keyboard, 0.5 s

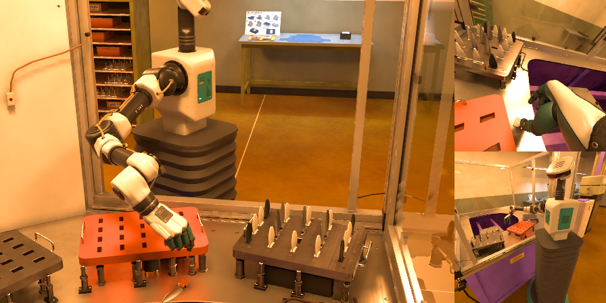R -124 745 1286, 17 95 28, 84 0 -54, 21, tips 15 21 125, 15 72 125, 6 43 74, -10 40 66, -22 39 60. Base. Camera 879, 0 35 94, 100 0 0

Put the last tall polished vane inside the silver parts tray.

> f71 x1
